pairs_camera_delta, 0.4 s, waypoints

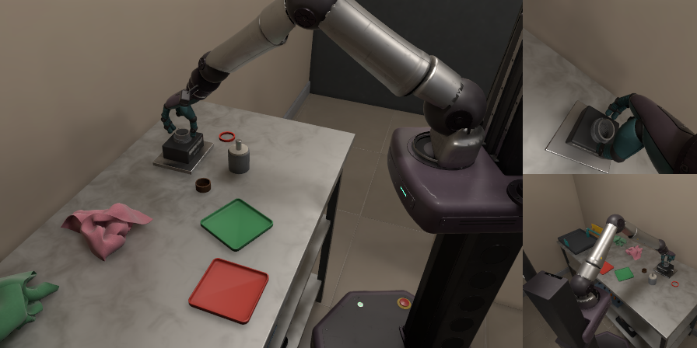R -221 -121 1262, 1 77 63, -91 -26 33, 53, tips 15 11 124, 24 79 125, 7 80 125, -10 42 60, -22 40 54. Base. Camera 766, 2 -79 -61

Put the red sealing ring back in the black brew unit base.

position x=+33 y=-31 z=+9 rotation rx=-0.2 ry=+0.0 rz=+0.1 grip=+5 thumb thumb_x=+0 thumb_y=-2 thumb_z=+0 index index_x=+0 index_y=+4 index_z=+0 middle middle_x=+0 middle_y=+4 middle_z=-1 ring ring_x=+0 ring_y=+0 ring_z=+4 little little_x=+1 little_y=-1 little_z=+4 | base forward=+0 left=+0 turn_left=+0.0
